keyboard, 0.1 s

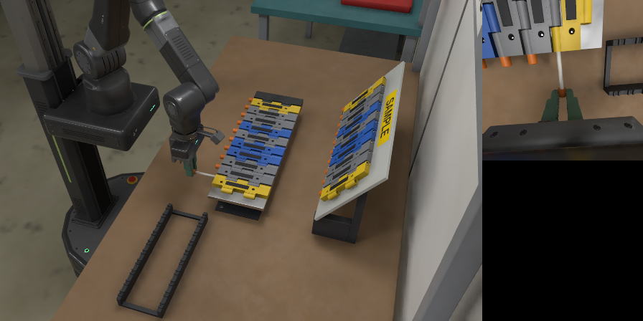R -145 935 911, 0 100 0, -31 0 -95, 12. Base. Camera 1009, -1 70 71, 100 1 0

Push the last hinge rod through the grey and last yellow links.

> d14 s5 x12
